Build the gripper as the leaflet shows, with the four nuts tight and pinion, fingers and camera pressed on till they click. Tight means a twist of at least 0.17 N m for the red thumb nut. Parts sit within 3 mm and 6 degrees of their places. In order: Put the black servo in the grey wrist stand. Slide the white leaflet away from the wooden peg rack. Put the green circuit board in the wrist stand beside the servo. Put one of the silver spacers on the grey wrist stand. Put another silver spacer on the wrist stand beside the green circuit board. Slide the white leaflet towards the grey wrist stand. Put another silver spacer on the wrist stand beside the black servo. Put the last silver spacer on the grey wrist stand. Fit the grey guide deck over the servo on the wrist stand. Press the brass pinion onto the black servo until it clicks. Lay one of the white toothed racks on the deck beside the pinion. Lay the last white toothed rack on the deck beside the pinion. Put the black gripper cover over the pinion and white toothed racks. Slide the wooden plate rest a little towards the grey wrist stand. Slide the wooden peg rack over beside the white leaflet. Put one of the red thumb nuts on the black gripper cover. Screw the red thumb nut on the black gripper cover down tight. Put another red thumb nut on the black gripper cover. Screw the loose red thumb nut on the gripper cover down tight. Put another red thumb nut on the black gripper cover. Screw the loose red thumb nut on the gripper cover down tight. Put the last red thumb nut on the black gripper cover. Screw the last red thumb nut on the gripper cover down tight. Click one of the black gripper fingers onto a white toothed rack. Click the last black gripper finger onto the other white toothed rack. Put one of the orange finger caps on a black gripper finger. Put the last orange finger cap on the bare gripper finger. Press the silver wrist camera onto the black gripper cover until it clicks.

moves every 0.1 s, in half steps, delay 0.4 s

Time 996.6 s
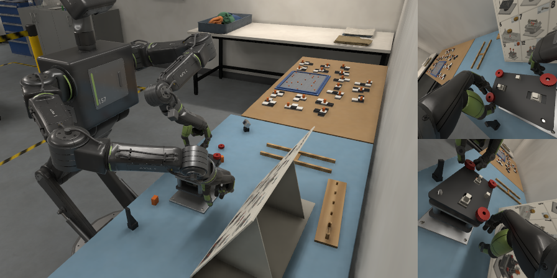C530 R498655424501600501558499582029t515525625i524569626m506569626r490540566l479539560e412598403 L484636466500600500412500453026t515474624i524434626m506433626r490460566l479461560e484568523

Lt500495499i499504499m500503499
L497500503500514500500t500491497i499508498m500506498r500500498l500499498
L499500504500534500500t501487495i498512496m500509496r500500497l501500497e502478513
L499500504500560500500
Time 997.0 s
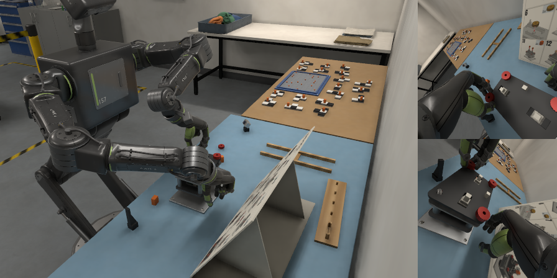C530 R498655424501600500558499582029t515525625i524569626m506569626r490540566l479539560e412598403 L484637466500600500422500437020t515470625i524435626m506435626r490460566l479461560e483569520

L499498504500582500500t500489497i498509498m500506498r500500497l501499497
L499498504500592500500t500491498i499507498m500504499r500500497l501500497
L499498504500594500500t500489498i499508498m500505499
L499498504499592502500t500488496m500505498r500500497l500500498
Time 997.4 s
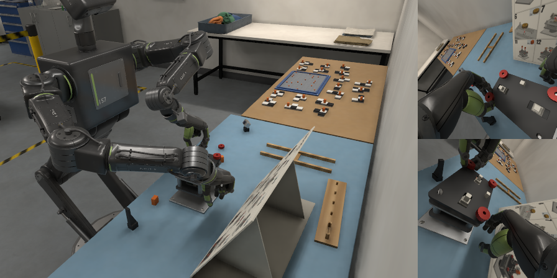C530 R498655424501600500558499582029t515525625i524569626m506569626r490540566l479539560e412598403 L484637466501600500409501459017t516469624i524437626m506437625r490460564l479461557e484566523

L499498504499592502500t500486495i498509497m500506497l500500498e529500582
L499500504500594500500r500499497l500500498
L499498504500594500500t500487496l500499498e520508582
L499498504500592500500m500506498r500499498
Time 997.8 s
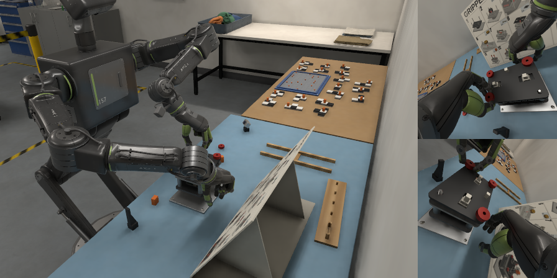C530 R498655424501600500558499582029t515525625i524569626m506569626r490540566l479539560e412598403 L484637466500600500404500528017t516469624i525437626m506437625r490460561l479461554e491564538

L499498504499586502500
L499498504499578502500r499499499l500499499e504504541
L499498504499570502500
L499498502499564502500
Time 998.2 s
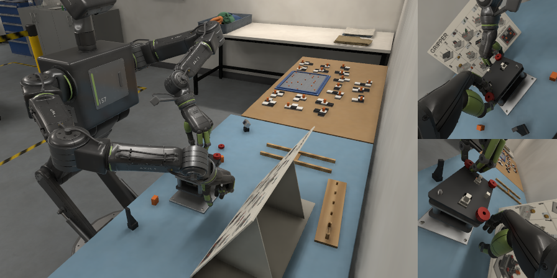C530 R498655424501600500558499582029t515525625i524569626m506569626r490540566l479539560e412598403 L484637466501600501445500584017t516469624i524437626m506437625r491459558l479460552e495565555

L499498502499560502500r500499499
L499498502500562500500t500488497l500499500e515576505
L499498502500566500500t500491498i499507498m500504498r500499499e516604497
L499498502500574500500e509602478
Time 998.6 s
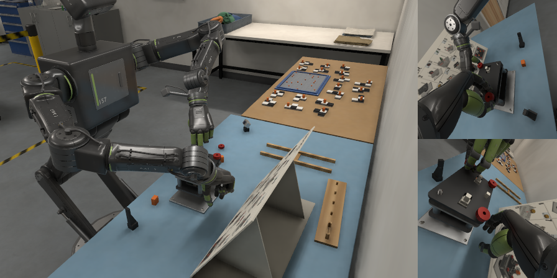C530 R498655424501600500558499582029t515525625i524569626m506569626r490540566l479539560e412598403 L484637466501600500497500600017t515469624i524437626m506436625r490458557l478459551e496567562

L499498502500584500500
L500498500500584500500t500490497
L500498500500570500500
L497496501498548499500m500504499
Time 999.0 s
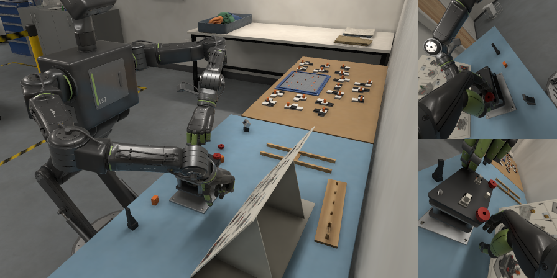C530 R498655424501600500558499582029t515525625i524569626m506569626r490540566l479539560e412598403 L484637466501600500546500589017t515469624i524437626m506437625r490457556l478458551e498585561

L497498501498522499500t500489497m500505499
Lt500490498m500504499
hold
hold
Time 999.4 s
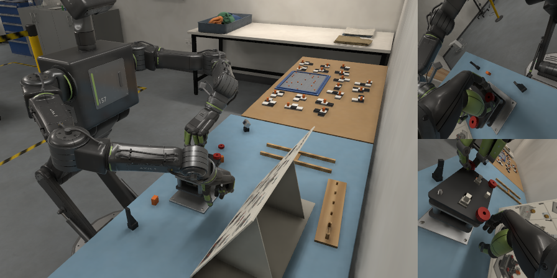C530 R498655424501600500558499582029t515525625i524569626m506569626r490540566l479539560e412598403 L484637466500600499584500555017t515470624i524438626m506437625r490457556l478458551e497591550

L499498502t500494498i499503499m500502499
L499496502t500499500i500501500m500501500
Lt500502500i500498500m500498500
Lt500504500i500496500m500496500
Lt500505500i500495500m500495500
hold
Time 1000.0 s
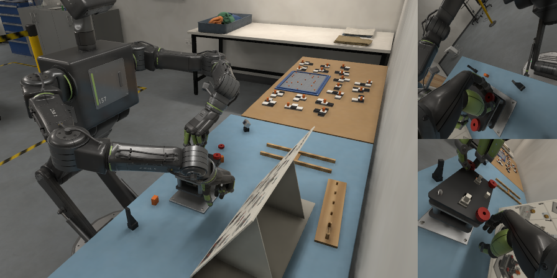C530 R498655424501600500558499582029t515525625i524569626m506569626r490540566l479539560e412598403 L484637466500600499585500553019t516471625i524437626m506437625r490457556l478458551e497591550

Lt500502500i500497500r500502503l500500502
Lr500502507l501502505
Lr500500505l501503505
Lr500500503l501502505
Lr500500502l500500503
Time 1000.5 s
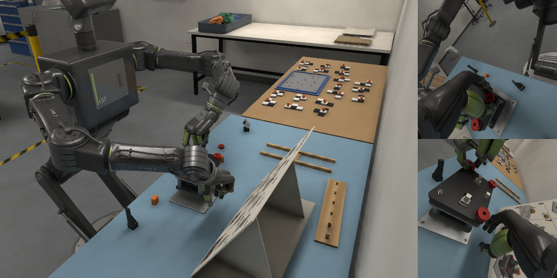C530 R498655424501600500558499582029t515525625i524569626m506569626r490540566l479539560e412598403 L485637466500600499585500553029t515476625i524432626m506432625r490457556l478458551e497591550

Lr500500502l500500502
L497496501500490500500r500500502l500500502
L497492501500470500500r500500502
L499492504501446498500e507480544
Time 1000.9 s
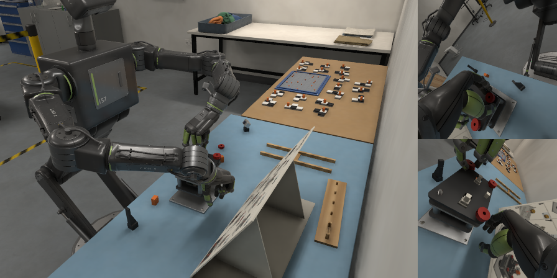C530 R498655424501600500558499582029t515525625i524569626m506569626r490540566l479539560e412598403 L485637466500600499585500553029t515476625i524431626m506431625r490459562l479461557e497591550

L499492504501424498500
L499492504500414500500r500501501
L497494503497418501500e500454540
L497498503497424501500r500501501
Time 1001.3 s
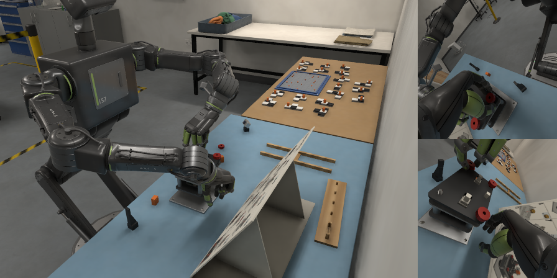C530 R498655424501600500558499582029t515525625i524569626m506569626r490540566l479539560e412598403 L484636466501600500575500566029t515476625i524431626m506431625r490459564l478460559e498589555

L497498501499428502500
L496500501499430502500e499488497
L496498501500428500500
L497498501500422500500
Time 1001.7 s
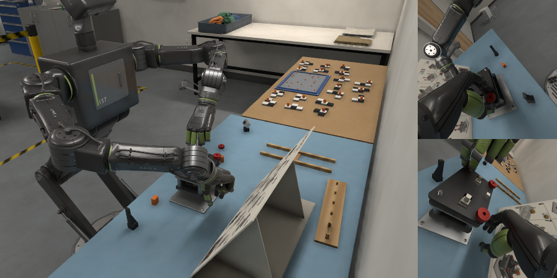C530 R498655424501600500558499582029t515525625i524569626m506569626r490540566l479539560e412598403 L484635466501600500524500597029t515476625i524431626m506431625r490460566l478460559e498579564

L498498499500416500500
L498496499500410500500
L498496499501406498500
L498498499501406498500e483494413
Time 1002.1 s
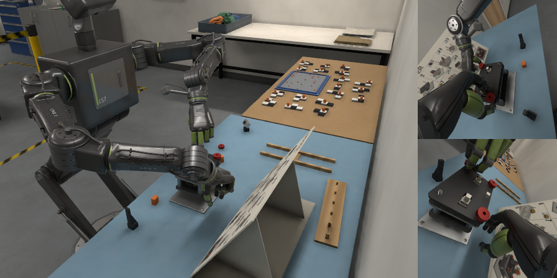C530 R498655424501600500558499582029t515525625i524569626m506569626r490540566l479539560e412598403 L484635467500600500470500595029t515476625i524431626m506431625r490460566l478460559e498577562

L498500499500406500500
L498498499502404501500
L496498501502404501500e464482413
L497502501502404501500e454450419
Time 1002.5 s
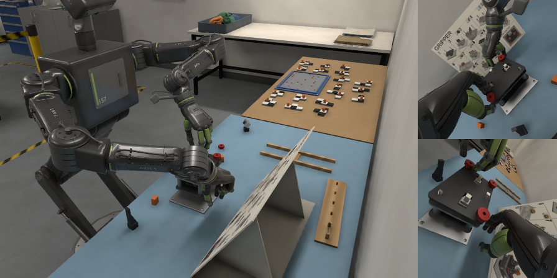C530 R498655424501600500558499582029t515525625i524569626m506569626r490540566l479539560e412598403 L484635466500600500417500555029t515476625i524431626m506431625r490460566l478460559e496576546

L499502502503406499500t500494500i500506500m501505500e451448428
L499502502500422500500e461474444
L499504502500442500500i499507500m500505500
L499504504500466500500t500495500m500501500
